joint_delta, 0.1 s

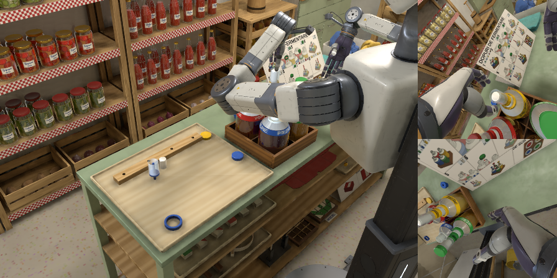R joints 72 41 -66 61 -73 98 -115, 576 -223 269, -58 75 -33, 37 -13 -92, 96, tips 15 -12 123, 21 106 124, 4 106 125, -13 107 122, -28 104 102. L joints 65 17 -54 95 40 -88 39, 612 9 305, 2 -1 -100, -94 33 -2, 58, tips 15 -10 125, 24 -83 126, 6 -83 126, -10 -40 66, -22 -39 59. Torso joints 767. Base. Camera -549 753 963, 74 -30 -61, -37 -93 0

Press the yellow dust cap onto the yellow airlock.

R500499500500500500500500 L518504514501519476495501t500501500i500500500m500499500r500500499l500500500 B500500500
